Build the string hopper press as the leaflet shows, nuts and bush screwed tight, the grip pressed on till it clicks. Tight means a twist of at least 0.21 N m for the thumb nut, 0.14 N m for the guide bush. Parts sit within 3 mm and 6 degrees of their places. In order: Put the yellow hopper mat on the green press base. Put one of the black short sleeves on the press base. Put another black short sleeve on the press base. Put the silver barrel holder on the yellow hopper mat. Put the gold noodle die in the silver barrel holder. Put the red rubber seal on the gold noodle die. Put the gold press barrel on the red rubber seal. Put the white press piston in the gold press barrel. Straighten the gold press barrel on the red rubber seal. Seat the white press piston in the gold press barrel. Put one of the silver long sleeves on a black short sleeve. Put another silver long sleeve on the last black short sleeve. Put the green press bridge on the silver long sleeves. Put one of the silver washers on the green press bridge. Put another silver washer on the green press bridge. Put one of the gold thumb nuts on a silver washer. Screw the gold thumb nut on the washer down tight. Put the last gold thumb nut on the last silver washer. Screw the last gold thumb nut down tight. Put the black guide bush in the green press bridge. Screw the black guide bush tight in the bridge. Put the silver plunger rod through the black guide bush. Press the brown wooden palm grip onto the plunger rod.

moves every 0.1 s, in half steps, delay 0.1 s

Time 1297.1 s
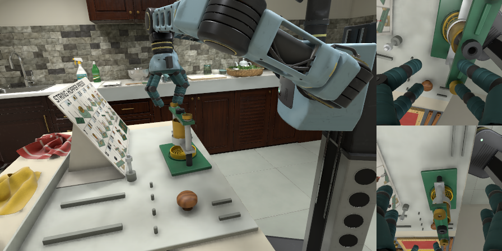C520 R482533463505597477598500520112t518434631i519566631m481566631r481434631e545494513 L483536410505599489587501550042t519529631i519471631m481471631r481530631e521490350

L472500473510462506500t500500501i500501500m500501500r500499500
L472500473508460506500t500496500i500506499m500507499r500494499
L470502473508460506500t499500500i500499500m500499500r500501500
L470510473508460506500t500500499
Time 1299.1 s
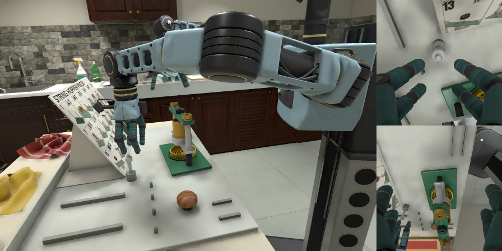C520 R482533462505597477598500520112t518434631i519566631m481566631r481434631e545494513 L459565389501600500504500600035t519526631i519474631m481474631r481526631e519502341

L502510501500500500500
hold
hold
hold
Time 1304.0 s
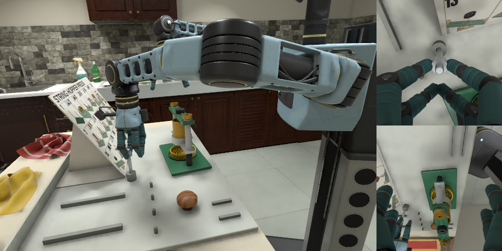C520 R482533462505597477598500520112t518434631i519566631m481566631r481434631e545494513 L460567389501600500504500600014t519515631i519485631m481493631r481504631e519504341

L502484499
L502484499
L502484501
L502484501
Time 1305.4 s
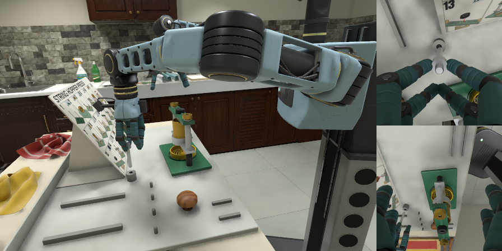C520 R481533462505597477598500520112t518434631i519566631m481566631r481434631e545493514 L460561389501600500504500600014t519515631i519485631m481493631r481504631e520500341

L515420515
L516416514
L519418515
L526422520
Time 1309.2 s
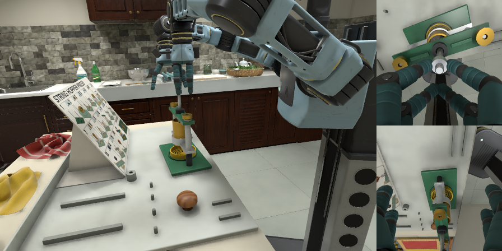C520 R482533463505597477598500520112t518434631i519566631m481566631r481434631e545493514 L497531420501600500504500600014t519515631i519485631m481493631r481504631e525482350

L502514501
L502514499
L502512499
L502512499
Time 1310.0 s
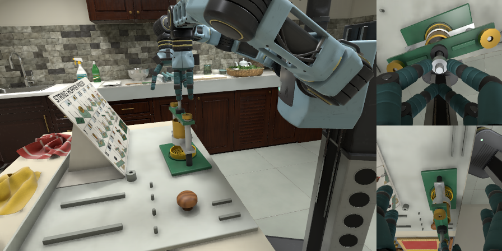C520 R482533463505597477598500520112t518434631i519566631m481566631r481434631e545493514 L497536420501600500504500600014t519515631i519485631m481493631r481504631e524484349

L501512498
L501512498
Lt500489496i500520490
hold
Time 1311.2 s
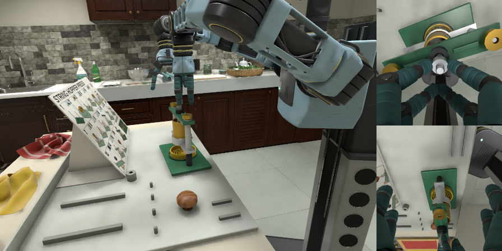C520 R482533463505597477598500520112t518434631i519566631m481566631r481434631e545493514 L497539420501600500504499600014t519516631i519486630m481493631r481504631e523485349

hold
hold
hold
hold
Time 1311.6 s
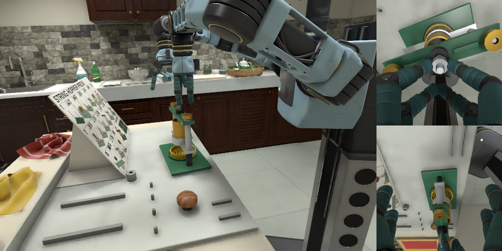C520 R482533463505597477598500520112t518434631i519566631m481566631r481434631e545493514 L497539420501600500504500600014t519516631i519486630m481493631r481504631e523485349

Lt500491497i500515494m500514493r500486493
Lt500497499i500505498m500505498r500495498
Lt500501500i500499500m500499500r500501500
Lt500503500i500497500m500497500r500503500
Lt500505500i500495500m500495500r500505500
Lt500516500i500483500m500480500r500522500
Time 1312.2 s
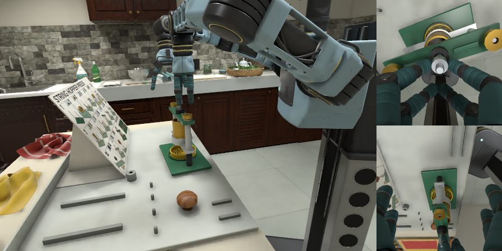C520 R482533463505597477598500520112t518434631i519566631m481566631r481434631e545493514 L497539420501600500504500600019t519518631i519483631m481491631r481507631e523485349

Lt500513500i500486500r500522500
Lt500506500i500492500
Li500499500
hold
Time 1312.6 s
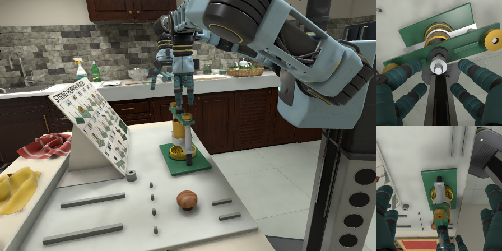C520 R482533463505597477598500520112t518434631i519566631m481566631r481434631e545493514 L497539420501600500504500600044t519531631i519470631m481474631r481526631e523485349

hold
Lm500499500
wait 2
L502482499
L501466498
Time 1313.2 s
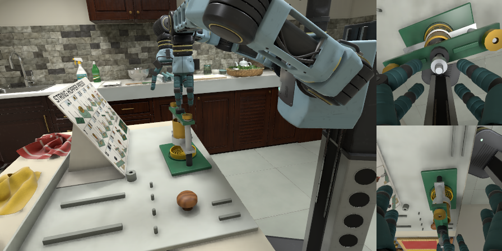C520 R482533463505597477598500520112t518434631i519566631m481566631r481434631e545493514 L497539420501600500504500600042t519529631i519471631m481471631r481529631e523485349

L502448491
L502444479
L503456453
L503476429
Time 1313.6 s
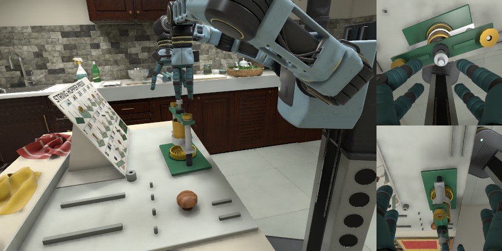C520 R482533463505597477598500520112t518434631i519566631m481566631r481434631e545493514 L497532419501600501504499600042t519529631i519471631m481471631r481529631e525483348

L502492410
L500502402
L499506401e531522427
L500508402t500501500i500499500m500499500r500501500
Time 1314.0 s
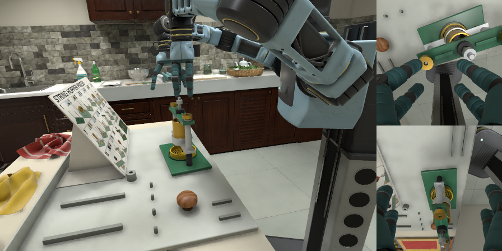C520 R482533462505597477598500520112t518434631i519566631m481566631r481434631e545493514 L497529406501600501504499600042t519529631i519471631m481471631r481529631e528485337

L502506404
L503506406t500503500i500497500m500497500r500503500
L501512408
L502520410t500504500i500496500m500496500r500504500
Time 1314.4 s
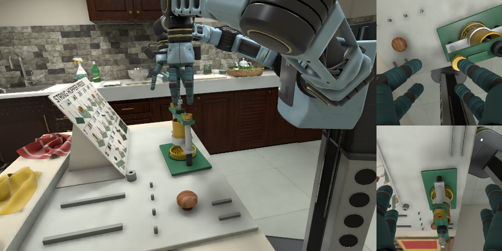C520 R482533462505597477598500520112t518434631i519566631m481566631r481434631e545493514 L496530387501600501504499600045t519531631i519470631m481470631r481531631e536492322

L502536418
L504552424t500504500i500495500m500496500r500504500
L504564432
L503570437t500504500i500495500m500495500r500504500e535540463
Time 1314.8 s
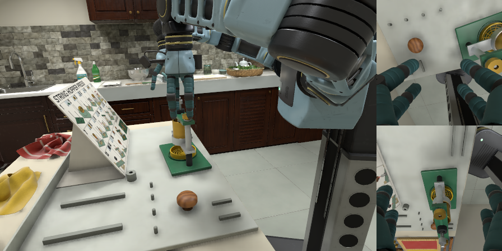C520 R482533462505597477598500520112t518434631i519566631m481566631r481434631e545493514 L496535375501600501504499600052t519534631i519466631m481467631r481534631e541497315

L504572439i500497500
L502574439t500503500i500497500m500496500r500504500
L503576443m500498500
L500580450r500502500
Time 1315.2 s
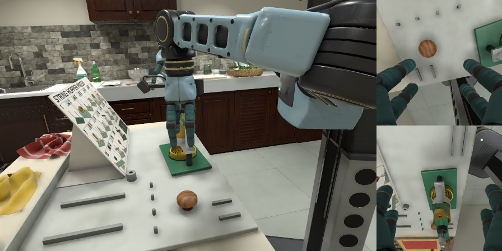C520 R482533462505597477598500520112t518434631i519566631m481566631r481434631e545493514 L496549363501600501504499600060t519539631i519462631m481462631r481538631e549507307

L503584468
L504586484
L507582494
L506572498
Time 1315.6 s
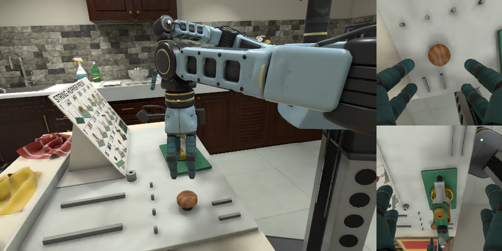C520 R482533462505597477598500520112t518434631i519566631m481566631r481434631e545493514 L496562357502600501504499600062t519539631i519461631m481461631r481539631e552512305

L506556498
L504540501
L504522501
L502510501
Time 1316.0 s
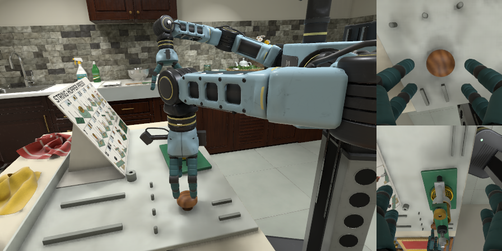C520 R482533462505597477598500520112t518434631i519566631m481566631r481434631e545493514 L497573357502600500504500600062t519539631i519461631m481461631r481539631e553514305

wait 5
L503498503
hold
hold
hold
L502502501
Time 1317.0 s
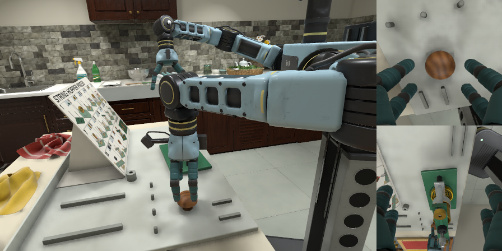C520 R482533462505597477598500520112t518434631i519566631m481566631r481434631e545493514 L497574357501600500504499600062t519539631i519461631m481461631r481539631e553514305

L502508501
L502518501
L502524501
L501528502
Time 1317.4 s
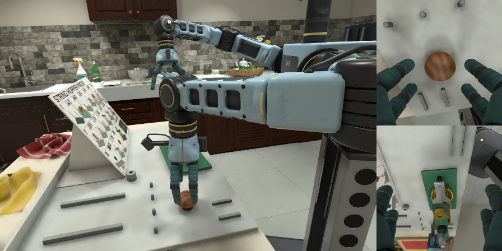C520 R482533462505597477598500520112t518434631i519566631m481566631r481434631e545493514 L497576357501600500504500600062t519539631i519461631m481461631r481539631e552514305

L501528502
L501526504
L503522503
L502516501
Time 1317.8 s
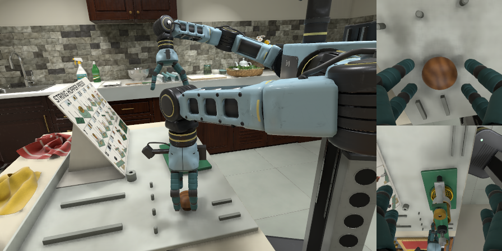C520 R482533462505597477598500520112t518434631i519566631m481566631r481434631e545493514 L497581357501600500504500600062t519539631i519461631m481461631r481539631e552515305

L502512501
hold
L502502501
hold
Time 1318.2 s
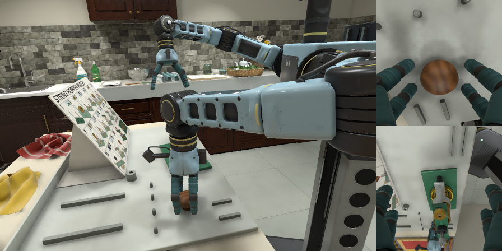C520 R482533462505597477598500520112t518434631i519566631m481566631r481434631e545493514 L497583357501600500504500600062t519539631i519461631m481461631r481539631e551515305

hold
Lt500495500i500505500m500505500r500495500
hold
Lt500495500i500505500m500505500r500495500
Lt500495500i500505500m500505500r500495500
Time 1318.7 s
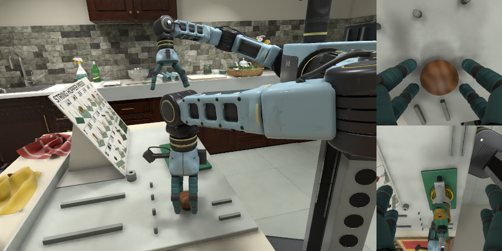C520 R482533462505597477598500520112t518434631i519566631m481566631r481434631e545493514 L497584357501600500504499600054t519535631i519465631m481465631r481535631e551515305

Lt500495500i500505500m500505500r500495500
Lt500495500i500505500m500505500r500495500
Lt500495500i500505500m500505500r500495500
Lt500495500i500505500m500505500r500495500
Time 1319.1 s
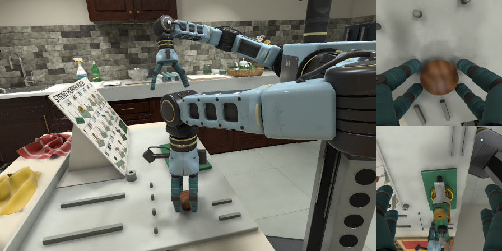C520 R482533462505597477598500520112t518434631i519566631m481566631r481434631e545493514 L497584357501600500504499600042t519529631i519471631m481471631r481530631e551515305

Lt500495500i500505500m500505500r500495500
Lt500495500i500505500m500505500r500495500
Lt500495500i500505500m500502500r500495500
Lt500497499i500505499m500505499r500495499
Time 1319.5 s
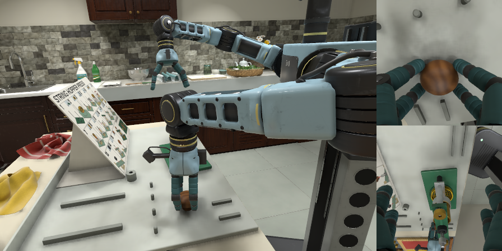C520 R482533462505597477598500520112t518434631i519566631m481566631r481434631e545493514 L497583357501600500504499600034t519524631i519474631m481474631r481526631e551515305

Lt500490497i500516495m500517495r500484495
Lt500486495i500522492m500523492r500478492
hold
Lt499489496m500519493
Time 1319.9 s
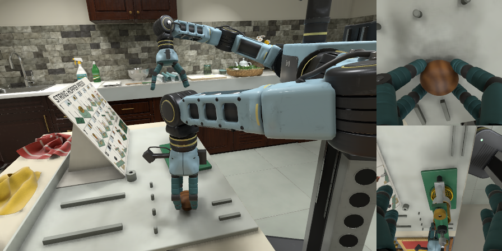C520 R482533462505597477598500520112t518434631i519566631m481566631r481434631e545493514 L497584357501600500504499600027t519520630i519477630m481478630r481524631e551515305

Lm500517494r500478492
Li500520493
Lt499493498
hold
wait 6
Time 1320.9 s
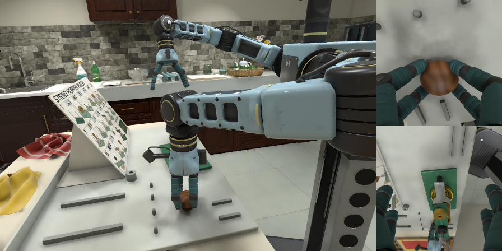C520 R482533462505597477598500520112t518434631i519566631m481566631r481434631e545493514 L497584357501600500504499600025t519518629i519477630m481480630r481524631e551515305

hold
hold
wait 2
L501484502e497490503
L501466502
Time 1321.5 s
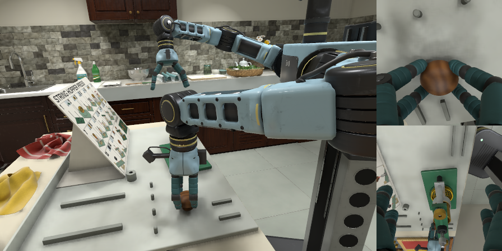C520 R482533462505597477598500520112t518434631i519566631m481566631r481434631e545493514 L497583357501600500504499600025t519518629i519477630m481480630r481524631e551515305

L502442506
L502424508
L502414516i500522492r500476491
L502410520t500491497i500525490m500519493r500473489
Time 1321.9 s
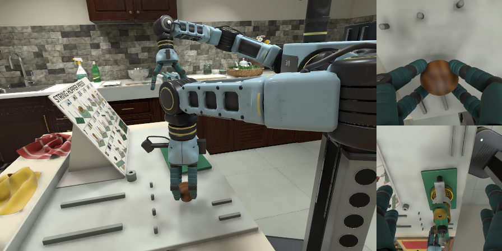C520 R482533462505597477598500520112t518434631i519566631m481566631r481434631e545493514 L496574358501600501504499600025t519518629i519477630m481480630r481524631e552513305

L501410527t500489496i500527488m500521491r500470487
L500408529t500488496i500528488m500523491r500469486
L500410529i500527488m500522491r500471487
L500410531e475458522
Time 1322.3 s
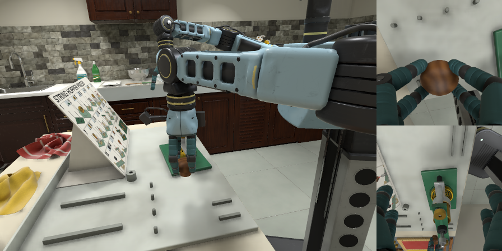C520 R482533462505597477598500520112t518434631i519566631m481566631r481434631e545493514 L496561362501600501504499600024t519518629i519478630m481481630r481524631e550510307

L499414534
L498416538
L497422549
L497424557
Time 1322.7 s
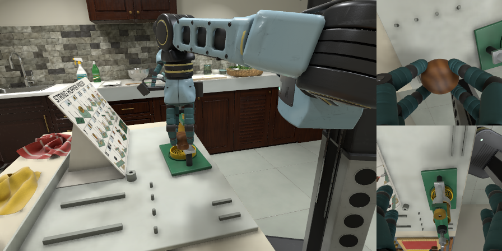C520 R482533462505597477598500520112t518434631i519566631m481566631r481434631e545493514 L496546367501600500504500600023t520518629i519478630m481482630r481523630e546503310

L499428563
L500432566
L501438568e467450553
L499444571
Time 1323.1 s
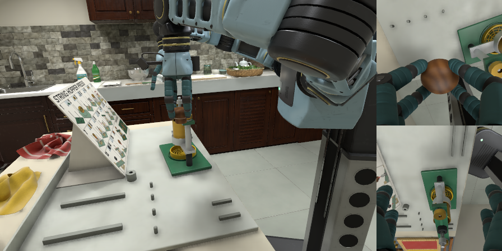C520 R482533462505597477598500520112t518434631i519566631m481566631r481434631e545493514 L495532378501600500504500600023t520518629i519478630m481483630r481523630e538493320

L498456575
L498470580
L497484584m500519492
L496492588
